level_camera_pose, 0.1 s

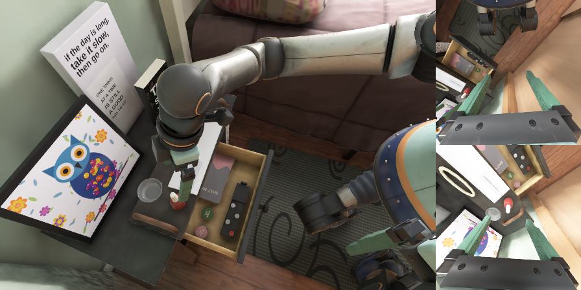R -110 435 182, -24 96 -11, 42 0 -91, 80. L 176 320 -8, 0 100 0, 42 0 -91, 80. Camera 817, -5 86 51, 100 5 0
R473609295476596489542500409080 L544580248500600500542500409080

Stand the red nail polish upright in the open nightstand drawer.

R472612295476596489542500409063
